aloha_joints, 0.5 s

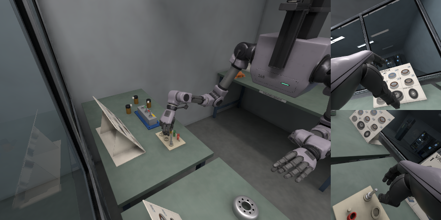R joints 11 13 103 33 -78 -24, 530 -275 119, 3 6 -100, 87 49 6, 34, tips 15 22 124, 23 71 125, 5 71 125, -11 40 66, -27 38 59. L joints -31 6 138 0 -17 24, 411 263 280, 78 -24 -58, -62 -22 -75, 96, tips 15 12 123, 26 -105 124, 5 -106 125, -16 -106 122, -40 -102 103. Torso joints 588. Base. Camera 960 384 786, -44 -72 -54, -85 52 0
[-0.548, 0.109, 2.414, -0.005, -0.299, 0.424, 1.00, 0.015, 0.012, 0.123, 0.026, -0.105, 0.124, 0.005, -0.106, 0.125, -0.016, -0.106, 0.122, -0.040, -0.102, 0.103, 0.196, 0.230, 1.796, 0.574, -1.359, -0.417, 0.35, 0.015, 0.022, 0.124, 0.023, 0.071, 0.125, 0.005, 0.071, 0.125, -0.011, 0.040, 0.066, -0.027, 0.038, 0.059, 0.588, 0.000, 0.000, 0.000]

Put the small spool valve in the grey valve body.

[-0.547, 0.109, 2.414, -0.004, -0.299, 0.423, 1.00, 0.015, 0.012, 0.123, 0.026, -0.105, 0.124, 0.005, -0.106, 0.125, -0.016, -0.106, 0.122, -0.040, -0.102, 0.103, 0.151, 0.206, 1.786, 0.555, -1.310, -0.442, 0.26, 0.015, 0.026, 0.124, 0.023, 0.067, 0.125, 0.005, 0.066, 0.125, -0.011, 0.040, 0.066, -0.027, 0.038, 0.059, 0.588, 0.000, 0.000, 0.000]
